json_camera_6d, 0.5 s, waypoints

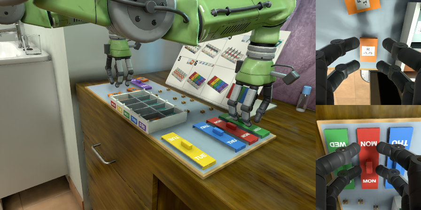R 225 30 569, -4 92 39, -80 20 -57, 20, tips 18 -18 147, 18 18 147, -18 18 146, -18 -18 146. L -140 -85 811, -4 92 39, 60 34 -73, 29, tips 18 26 146, 18 -20 146, -18 -20 146, -18 20 146. Base. Camera 309, 4 -92 -39
{"right": {"position": [0.225, 0.030, 0.569], "rotation": [0.601, 0.334, -0.726, -0.798, 0.203, -0.567], "gripper": 0.020, "thumb": [0.018, -0.018, 0.147], "index": [0.018, 0.018, 0.147], "middle": [-0.018, 0.018, 0.146], "ring": [-0.018, -0.018, 0.146]}, "left": {"position": [-0.140, -0.085, 0.811], "rotation": [0.799, -0.208, 0.564, 0.599, 0.337, -0.726], "gripper": 0.029, "thumb": [0.018, 0.026, 0.146], "index": [0.018, -0.020, 0.146], "middle": [-0.018, -0.020, 0.146], "ring": [-0.018, 0.020, 0.146]}, "base": [0.000, 0.000, 0.000]}

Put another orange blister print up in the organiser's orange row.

{"right": {"position": [0.225, 0.030, 0.569], "rotation": [0.601, 0.335, -0.726, -0.798, 0.202, -0.567], "gripper": 0.020, "thumb": [0.018, -0.017, 0.146], "index": [0.018, 0.019, 0.147], "middle": [-0.018, 0.019, 0.147], "ring": [-0.018, -0.019, 0.146]}, "left": {"position": [-0.141, -0.069, 0.818], "rotation": [0.810, -0.200, 0.552, 0.586, 0.340, -0.736], "gripper": 0.026, "thumb": [0.018, 0.022, 0.146], "index": [0.018, -0.020, 0.146], "middle": [-0.018, -0.020, 0.146], "ring": [-0.018, 0.020, 0.146]}, "base": [0.000, 0.000, 0.000]}
